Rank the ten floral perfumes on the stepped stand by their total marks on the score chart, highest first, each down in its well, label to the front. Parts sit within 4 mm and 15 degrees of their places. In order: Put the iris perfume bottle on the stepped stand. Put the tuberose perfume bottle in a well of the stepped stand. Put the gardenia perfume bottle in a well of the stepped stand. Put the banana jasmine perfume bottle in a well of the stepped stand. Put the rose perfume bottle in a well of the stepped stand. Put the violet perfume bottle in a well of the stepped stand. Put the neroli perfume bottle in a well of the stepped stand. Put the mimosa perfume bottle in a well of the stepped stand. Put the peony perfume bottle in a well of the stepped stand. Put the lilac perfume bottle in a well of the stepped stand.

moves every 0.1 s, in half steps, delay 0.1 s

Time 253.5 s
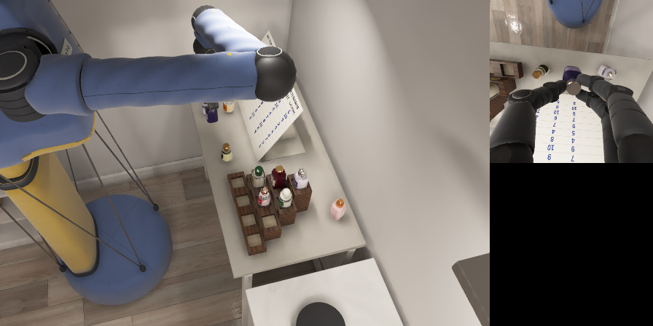C557 R472813516500600500471500596015t500481676i515519678m485518677e512685424

R529494416
R530496412498498500500
R530496412
R529498414e479498398
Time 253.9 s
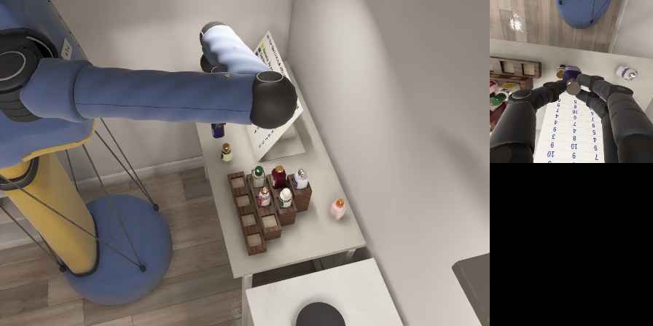C557 R480813494500600500469500595015t500481676i515519678m485518677e509684401

R527502417e476498403
R529502414498498500500e472498401
R528498412e467496396
R528498412500498500500e461498397
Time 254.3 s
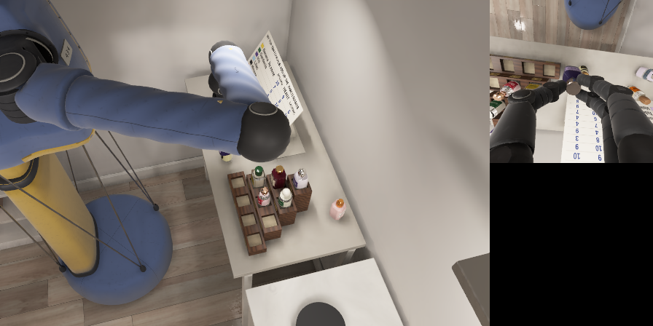C557 R485814478500600500469500595015t500481676i515519678m485518677e503683380

R529500414e459498399
R529500414e456500406
R531498414498498498500
R529500414
